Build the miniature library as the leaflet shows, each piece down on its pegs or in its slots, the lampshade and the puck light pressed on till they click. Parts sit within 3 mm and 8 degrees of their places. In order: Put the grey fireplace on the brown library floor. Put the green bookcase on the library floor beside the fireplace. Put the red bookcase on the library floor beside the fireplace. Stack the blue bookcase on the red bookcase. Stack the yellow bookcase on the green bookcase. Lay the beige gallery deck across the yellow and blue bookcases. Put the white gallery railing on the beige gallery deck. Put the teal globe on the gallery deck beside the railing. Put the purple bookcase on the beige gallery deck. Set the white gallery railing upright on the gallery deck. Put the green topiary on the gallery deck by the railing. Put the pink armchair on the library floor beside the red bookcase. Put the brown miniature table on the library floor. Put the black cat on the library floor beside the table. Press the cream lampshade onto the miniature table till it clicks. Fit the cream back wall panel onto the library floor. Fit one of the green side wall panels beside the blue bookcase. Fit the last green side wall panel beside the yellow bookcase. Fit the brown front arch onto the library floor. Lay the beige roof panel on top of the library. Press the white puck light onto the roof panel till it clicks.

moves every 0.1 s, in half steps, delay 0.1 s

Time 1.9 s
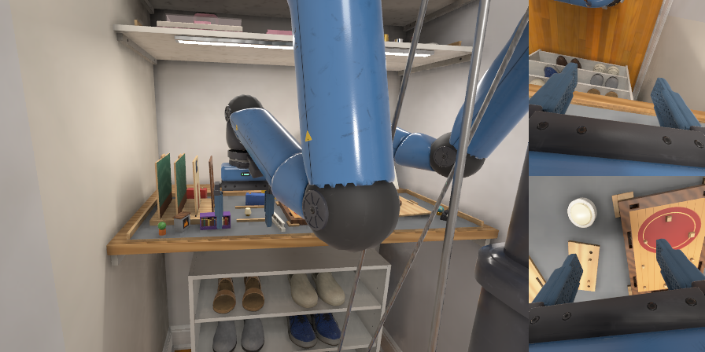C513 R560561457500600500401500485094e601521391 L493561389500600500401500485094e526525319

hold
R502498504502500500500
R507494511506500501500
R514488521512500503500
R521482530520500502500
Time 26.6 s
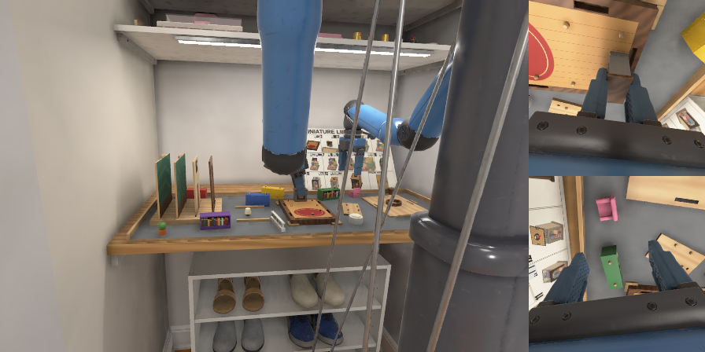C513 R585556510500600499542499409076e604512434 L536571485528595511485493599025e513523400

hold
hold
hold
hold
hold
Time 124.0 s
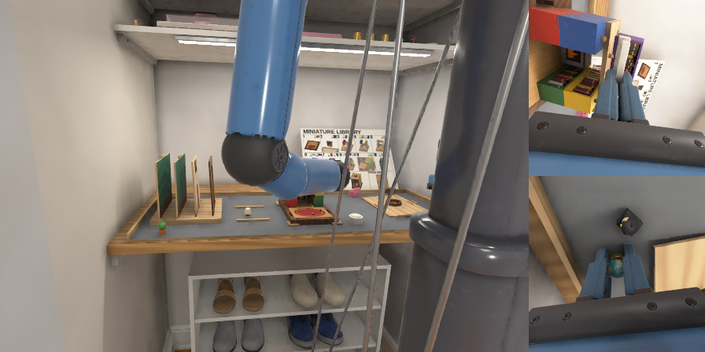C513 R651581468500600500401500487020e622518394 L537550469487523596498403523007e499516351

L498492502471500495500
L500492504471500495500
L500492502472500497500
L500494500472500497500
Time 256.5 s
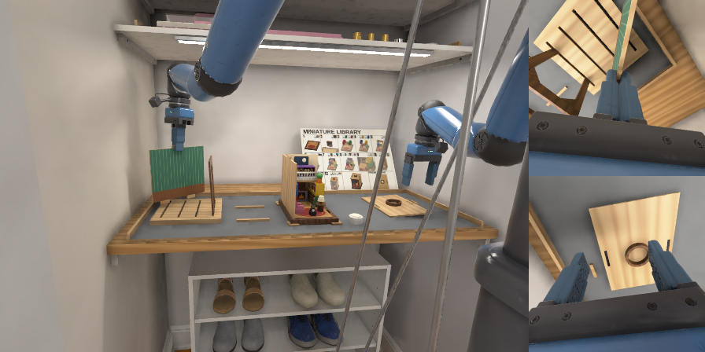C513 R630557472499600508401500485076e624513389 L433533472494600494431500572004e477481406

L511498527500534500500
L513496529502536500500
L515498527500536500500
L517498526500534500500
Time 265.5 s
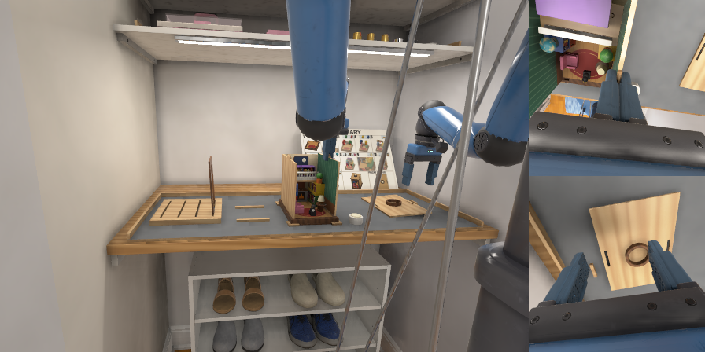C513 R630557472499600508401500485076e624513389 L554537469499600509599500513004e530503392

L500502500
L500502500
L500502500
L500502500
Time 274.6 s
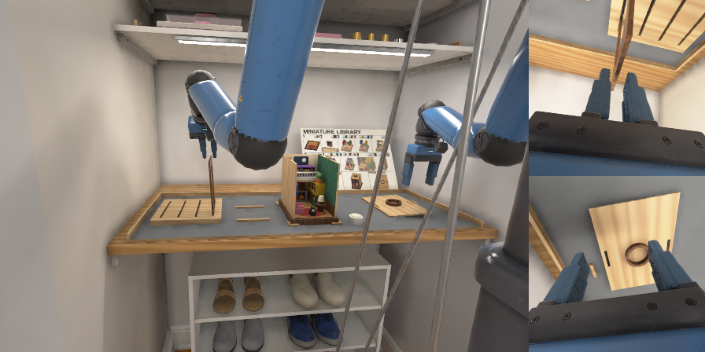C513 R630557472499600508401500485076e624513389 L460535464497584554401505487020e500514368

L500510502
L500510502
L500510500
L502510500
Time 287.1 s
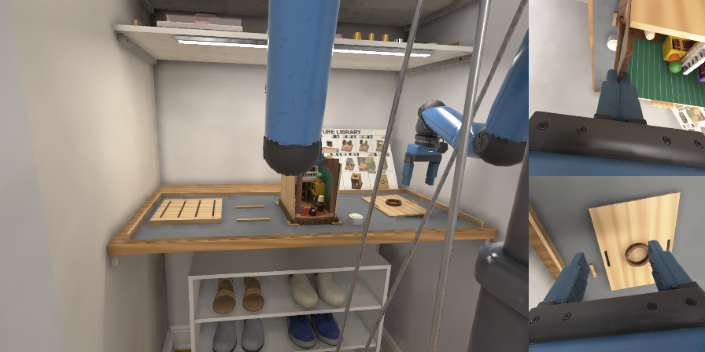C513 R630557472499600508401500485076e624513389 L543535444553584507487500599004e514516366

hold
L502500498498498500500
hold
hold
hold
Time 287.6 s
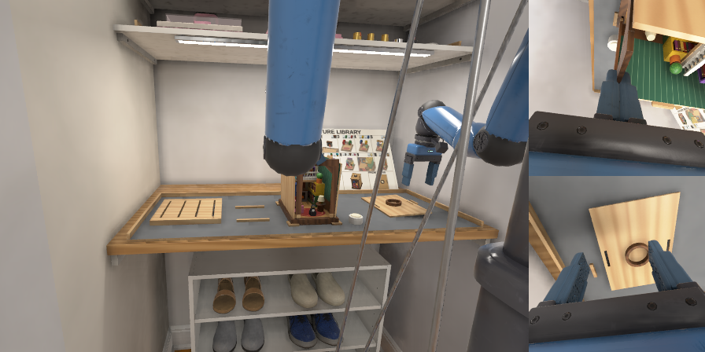C513 R630557472499600508401500485076e624513389 L543535444553584507486501599004e514516366

L500500500
hold
L500502500
hold
L500502498
L500502498
L500502500
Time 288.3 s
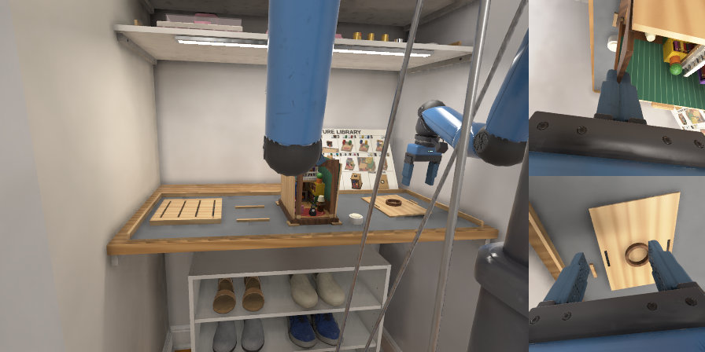C513 R630557472499600508401500485076e624513389 L543536444553584507486500599004e514516365

L500502500
L500502500
hold
L502502498
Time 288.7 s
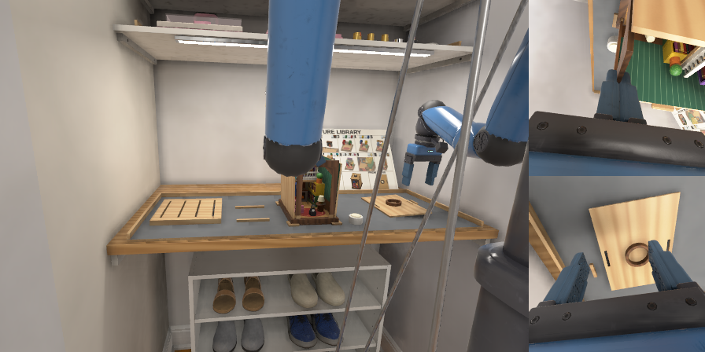C513 R630557472499600508401500485076e624513389 L543536444553585507486500599004e514516365

L502502498
hold
L500502500
L500502500500500500500
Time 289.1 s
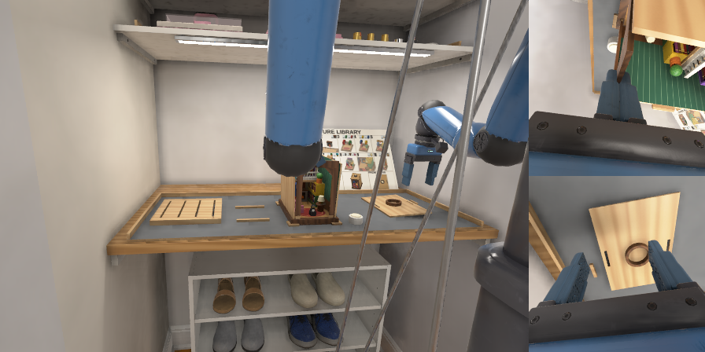C513 R630557472499600508401500485076e624513389 L543536444553585507486500599004e514516365

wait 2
L500500500
hold
L500502500
hold
L500502500
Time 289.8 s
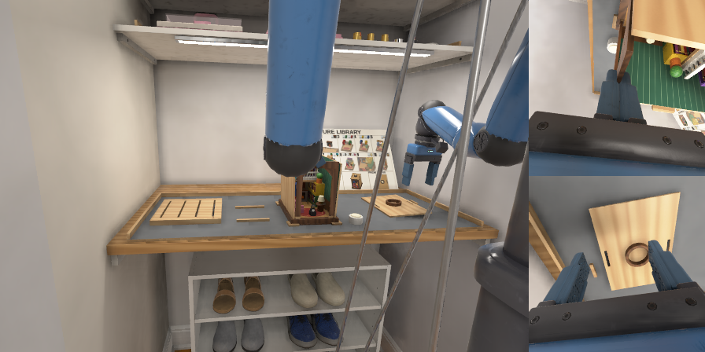C513 R630557472499600508401500485076e624513389 L543537444553585507486500599004e514516365

L500502500
L500502498
L500502498
L500502500
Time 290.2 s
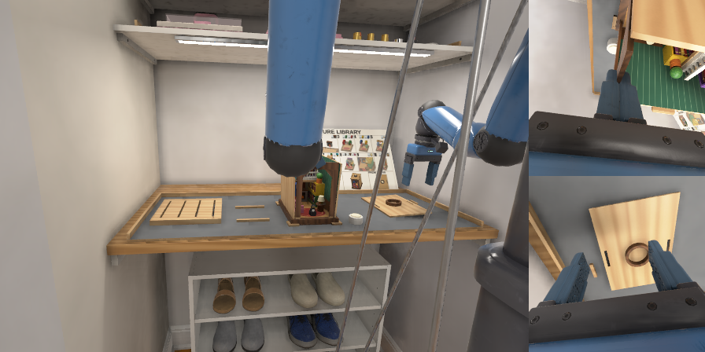C513 R630557472499600508401500485076e624513389 L543538444553585508486500599004e514516364

L500502500
L500502500
hold
L500502500
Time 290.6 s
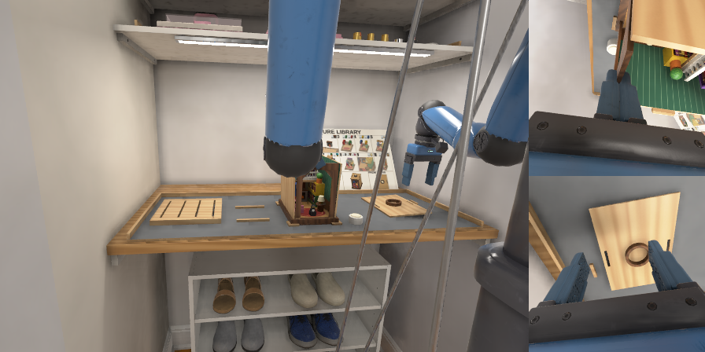C513 R630557472499600508401500485076e624513389 L543538444553585507486500599004e514516364

L500502498
L500502498
hold
hold
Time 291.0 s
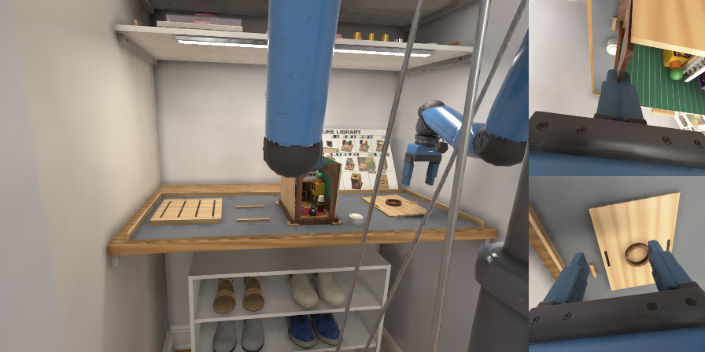C513 R630557472499600508401500485076e624513389 L543538444553585508486500599004e514516364

L500504500
hold
hold
L502504500
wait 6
L500500500500500500500
hold
hold
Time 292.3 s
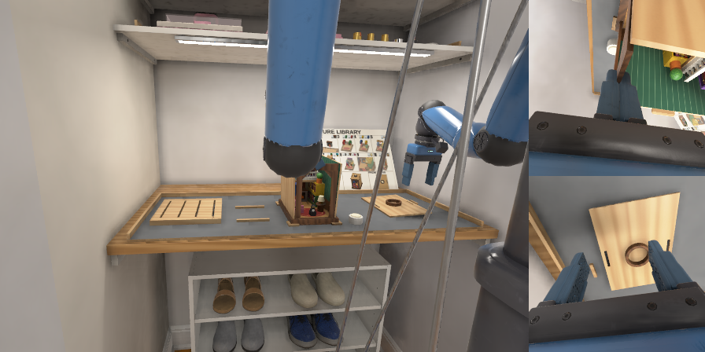C513 R630557472499600508401500485076e624513389 L543538444553584508486500599004e514516364

hold
L500500500500500500514
L500500500500500500513
hold
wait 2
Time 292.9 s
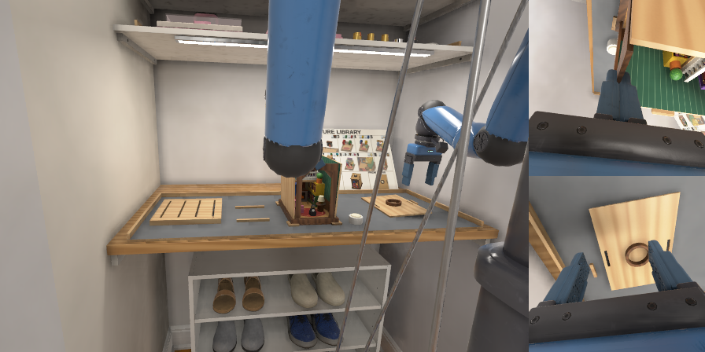C513 R630557472499600508401500485076e624513389 L543539444553584507486500599017e514516364

hold
hold
hold
L500500500500500500497
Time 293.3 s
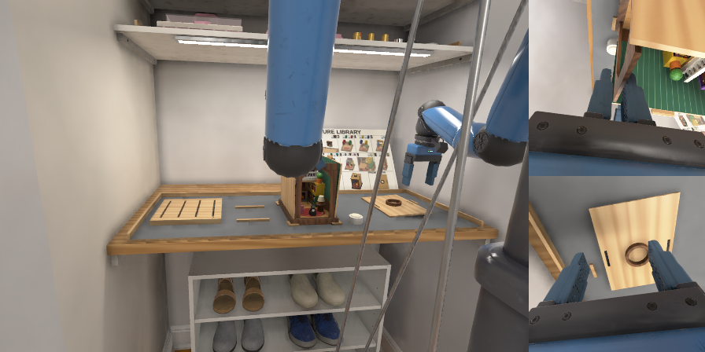C513 R630557472499600508401500485076e624513389 L543539444553584507486500599017e514516364

hold
L500498500500500500497
hold
hold
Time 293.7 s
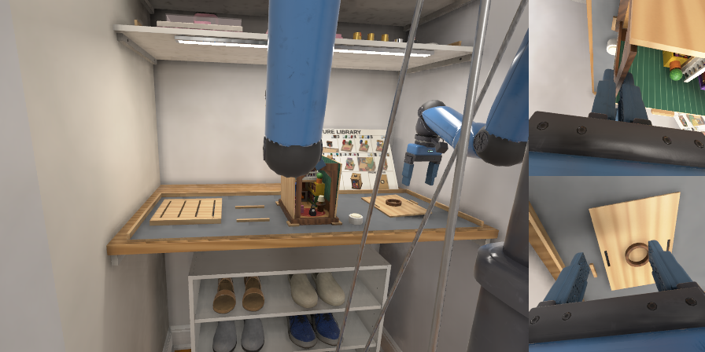C513 R630557472499600508401500485076e624513389 L543538444553584507486500599011e514516364

hold
hold
hold
L500500500500500500503
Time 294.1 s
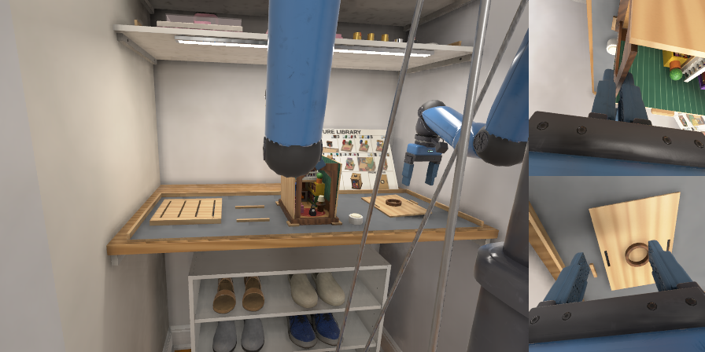C513 R630557472499600508401500485076e624513389 L543538444553584507486500599011e514516364

hold
hold
hold
L500500498500500500495
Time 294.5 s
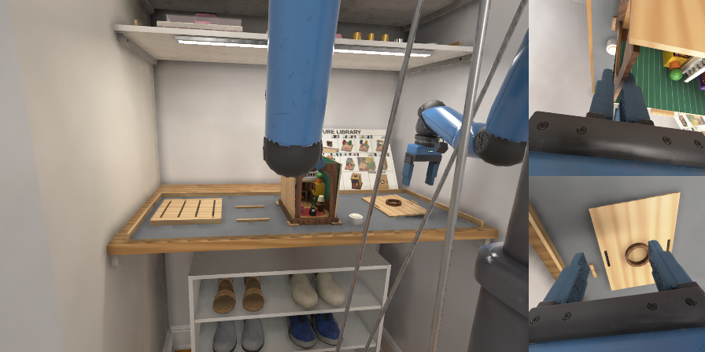C513 R630557472499600508401500485076e624513389 L543539444553584507486500599014e514516364

hold
hold
hold
hold
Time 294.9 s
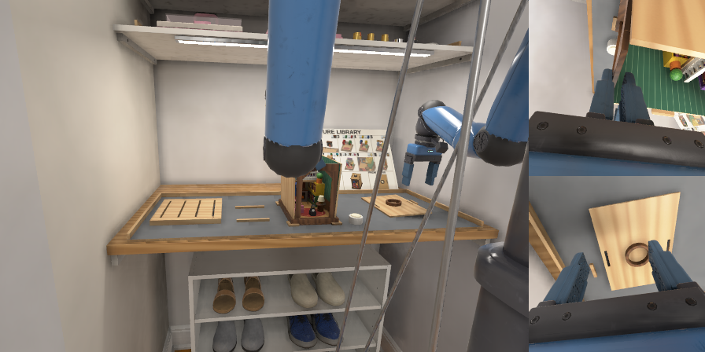C513 R630557472499600508401500485076e624513389 L543539444553584507486500599010e514516364

hold
hold
L502498500500500500509
hold
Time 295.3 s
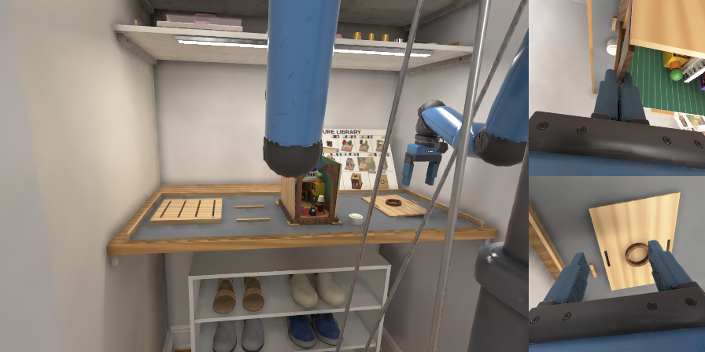C513 R630557472499600508401500485076e624513389 L543539444553584507486500599008e514516364

L500500500
hold
hold
hold
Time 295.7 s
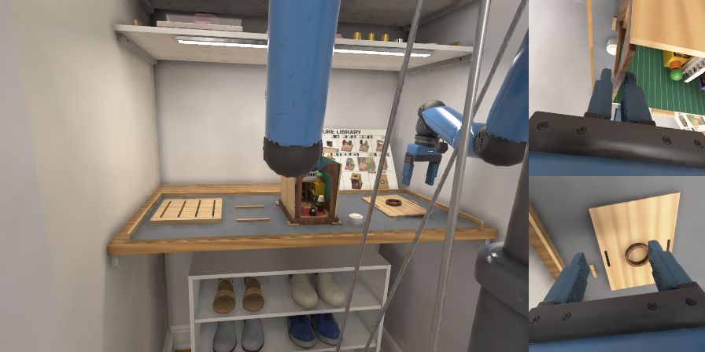C513 R630557472499600508401500485076e624513389 L543539444553584507486500599017e514516364

hold
R492496501 L500496500
R482492502 L500490498
R471488507502500500500 L500484500
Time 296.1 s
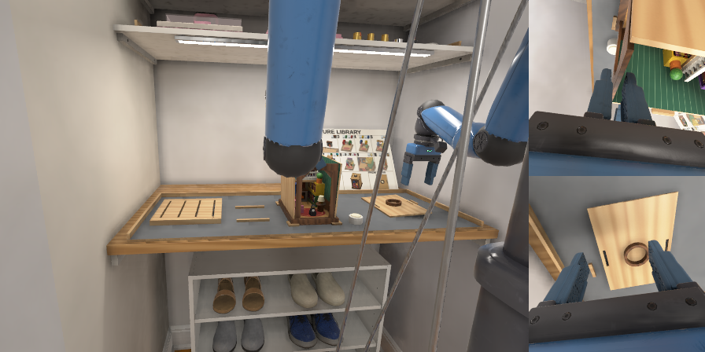C513 R628556473499600508401500485076e623513390 L543538444553584507486500599017e514516365

R457482511 L500482500
R449478512502502500500 L500480500
R443478514502502502500 L498480502500498500500
R441478516502500502500 L494484503500496500500
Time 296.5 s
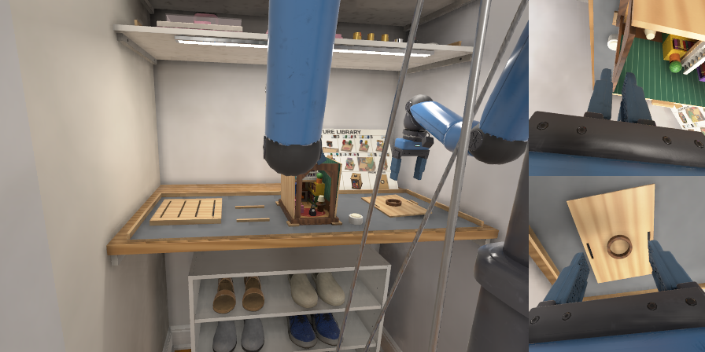C513 R618552475499599510401500486076e620512392 L543533444553584508486500599017e514515366

R441478516 L486488504500492500500
R441476514502500500500 L475492509500488500500
R441474512504502502500 L463496514500486500497
R439474513 L454496519500484500507
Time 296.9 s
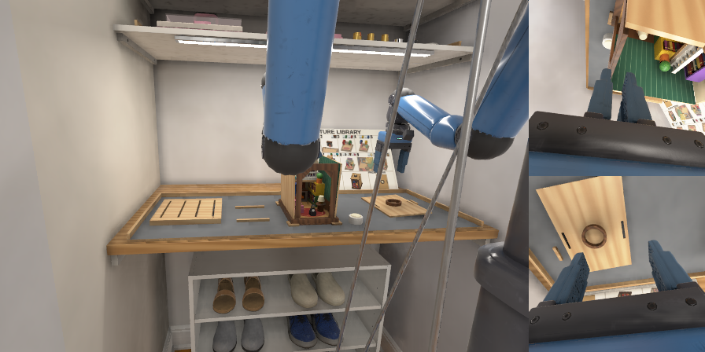C513 R606547479499599512401500486076e617511395 L539532446552584511479500598017e513515366

R439476513502500502500 L450498522500480500500
R439480513 L448500524500480500500
R439484509502500500500 L450500526500482500497
R438486505 L450500526500480500500
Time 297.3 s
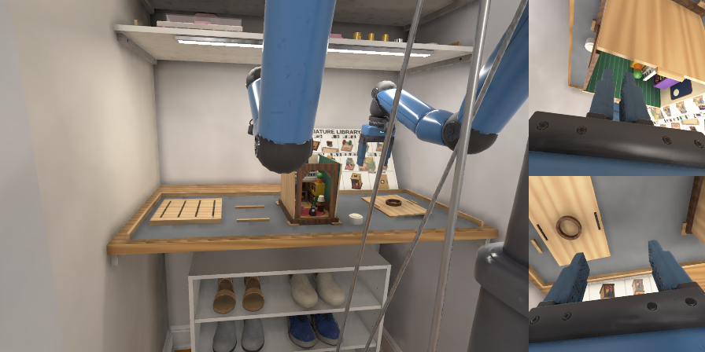C513 R592542481498599513401500486076e612509399 L527531451551584519465500594014e511515368

R438492501 L450502524500480500495
R437494497 L456510519502486502500
R439494497 L463520514502490502500
R447496496 L477528509500494500500
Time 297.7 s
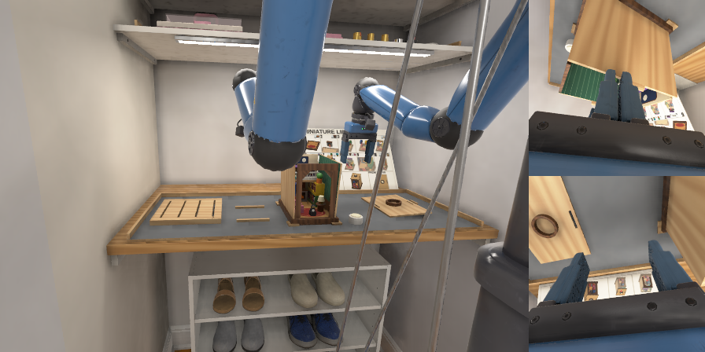C513 R578541481499599514401500486076e606507401 L517533456548584525454500589007e508514369

R458494499 L492532501
R472496499 L500526500
R484496498 L502516500500500502503
R492498499 L502508500500500500503
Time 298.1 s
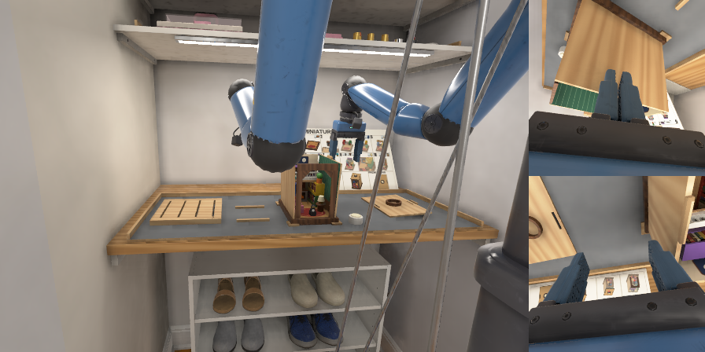C513 R570540481498599514401500486076e602505403 L515539456547584526452500588007e508515368

L502502498500500500503
L500500498500500500503
L500498500500500500497
hold
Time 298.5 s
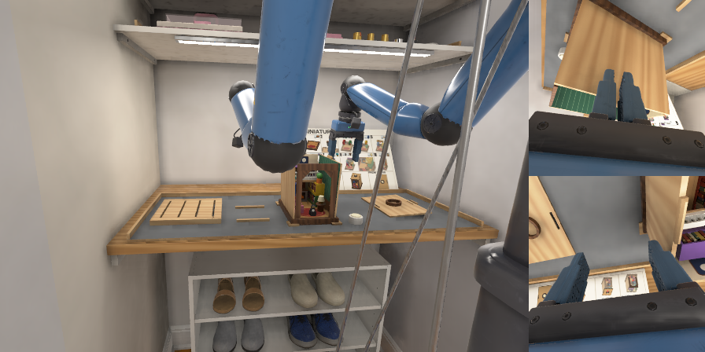C513 R569540481498599514401500486076e601505403 L515540456547584526452500588010e508515368

hold
L500500498
hold
hold
hold
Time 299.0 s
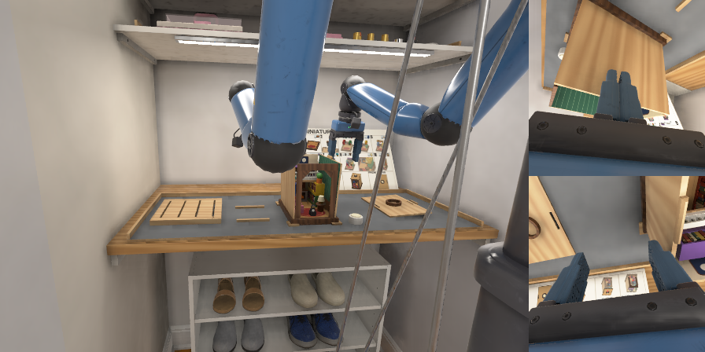C513 R569540481498599514401500486076e601505403 L515540456547584526452500588004e508515368

R496498498 L504500502
R492498499 L508500501
R492500499 L508500501
R494500499 L508500501
R494500499 L506500501
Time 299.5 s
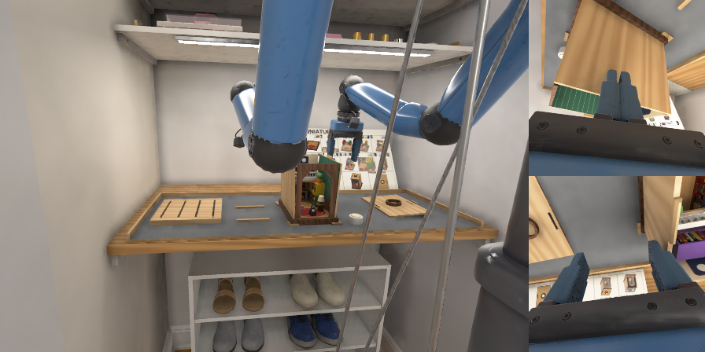C513 R568540481498599514401500486076e601505403 L516540456547584526452500588004e508515368

R494500501 L504500500
R496500500 L504498500
R498498498 L506498501
R496498498 L506500501
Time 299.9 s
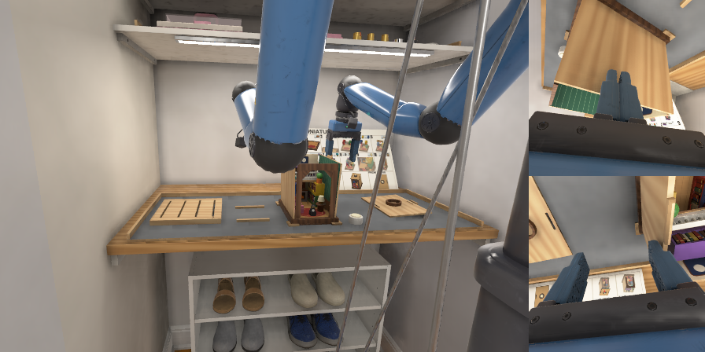C513 R567540481498599514401500486076e600504403 L518540457547584526452500588004e508515368

R496500498
L502500500
R498500498
L502498500
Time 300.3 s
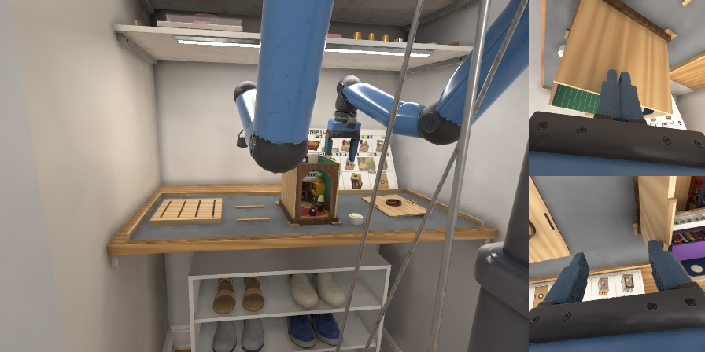C513 R566540481498599514401500486076e600504403 L519540457547584526452500588004e509515368

R500500500
hold
L500500500
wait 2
R510498501 L494500499
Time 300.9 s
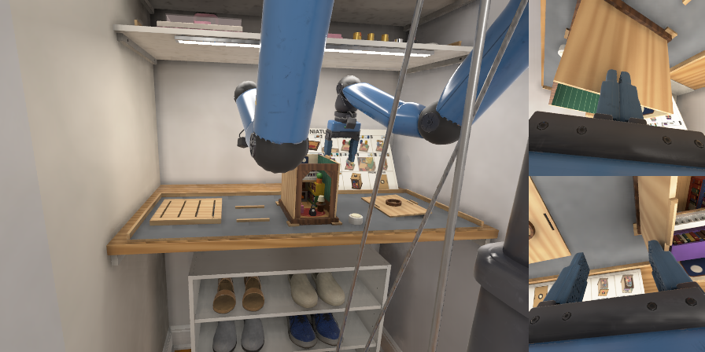C513 R566540480498599514401500486076e600504403 L519540457547584526452500588004e509515368

R525498503 L488498497
R541504506 L480496498
R553510506500502500503 L474496501502500500504
R563520505500502498500 L468494505
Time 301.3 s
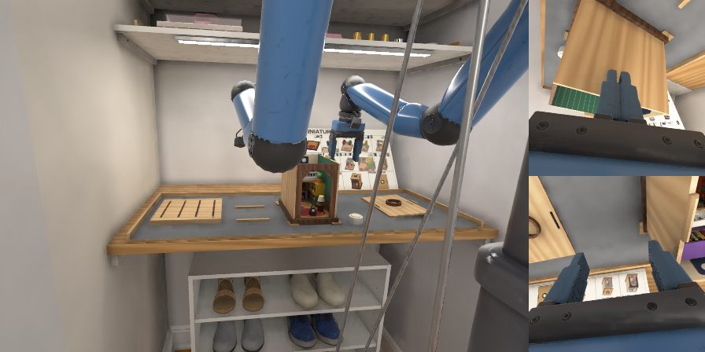C513 R571540481498599514401500486076e602505403 L516540457547584526452500588004e508515368

R569532505500500496496 L467490512500502500505
R571538506502500496500 L470488519500504500500
R571538504 L470490523500504500503
R571538504502500496500 L470490523500504500500
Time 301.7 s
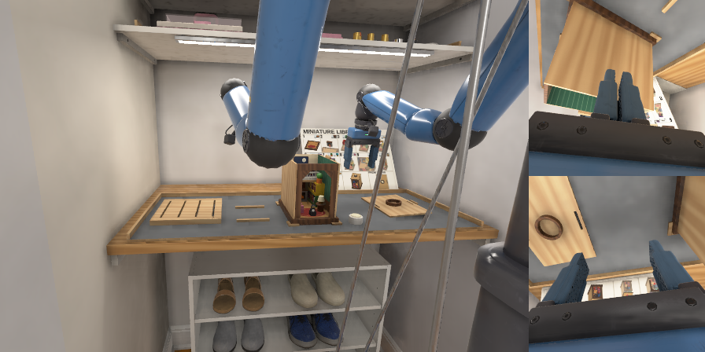C513 R586546483500599514401502487072e608508400 L509538459548584526454499589008e505513372

R569538507500500496497 L468488524500504500500
R569538507500502496500 L466488524
R571538506502502496500 L466488524500504500504
R569544505502500496500 L468488524500504500500
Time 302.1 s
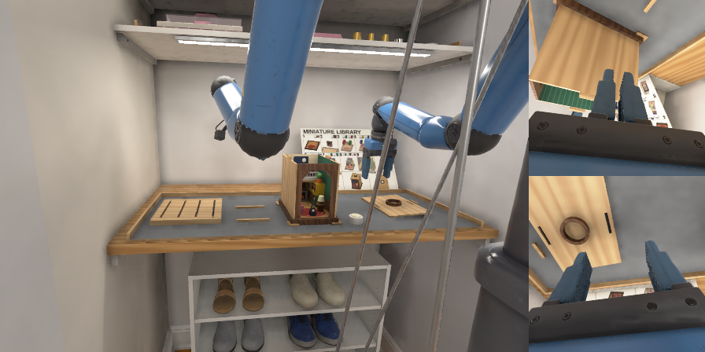C513 R602555484503599514401504487069e614509398 L502536465549584524456500590011e501510379

R563546505502500496497 L470486523500504500500
R549544505 L472488519
R535538504 L478492517500502502500
R522528502500500500500 L485494512
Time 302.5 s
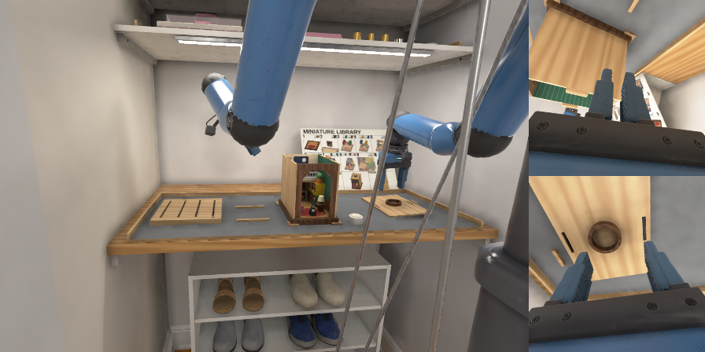C513 R615565485505599515401507488066e618510397 L495533470550584523459500591015e496506386

R514516500 L491496507500502500505
R506508501
hold
L500498498500500500497
